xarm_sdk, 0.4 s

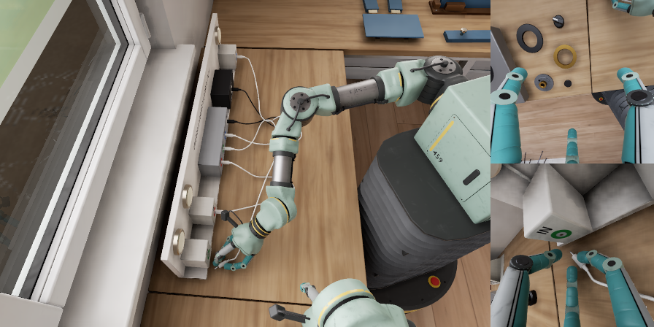R 711 -9 740, 73 16 -66, -64 -15 -75, 25, tips 0 -27 146, 15 9 147, -15 8 147. L 561 243 991, 0 0 -100, 0 -100 0, 142, tips 0 82 147, 71 -41 147, -71 -41 147. Base. Camera 684 254 1690, -11 -50 -86, -96 29 -4
right.set_servo_cartesian([711.4, -8.8, 740.3, -131.2, -0.2, -77.2])
right.set_gripper_position(148)
right.move_thumb(0.0, -26.6, 146.5)
right.move_index(15.1, 8.7, 147.0)
right.move_middle(-14.9, 8.4, 146.8)
left.set_servo_cartesian([561.3, 243.4, 990.6, 180.0, 0.1, 0.0])
left.set_gripper_position(850)
left.move_thumb(0.0, 82.0, 146.6)
left.move_index(71.1, -41.0, 146.5)
left.move_middle(-71.1, -41.1, 146.5)
base.move(0.0, 0.0, 0.0)

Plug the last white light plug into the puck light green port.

right.set_servo_cartesian([712.3, -8.5, 736.1, -131.1, -0.1, -77.2])
right.set_gripper_position(149)
right.move_thumb(0.0, -26.3, 146.4)
right.move_index(14.8, 8.6, 147.0)
right.move_middle(-15.0, 8.6, 146.8)
left.set_servo_cartesian([561.1, 243.3, 990.8, 180.0, 0.1, 0.0])
base.move(0.1, 0.1, 0.0)
